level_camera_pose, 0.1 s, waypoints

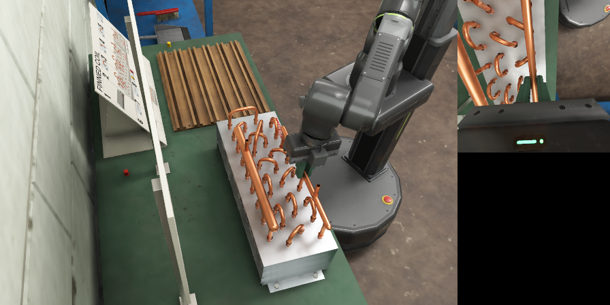R 182 740 535, -2 100 0, 97 2 25, 12. Base. Camera 926, 1 78 62, 100 -1 0
R545685384498600500597502525012 B500500500

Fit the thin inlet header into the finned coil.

R545685384498600500597502526030 B500501500
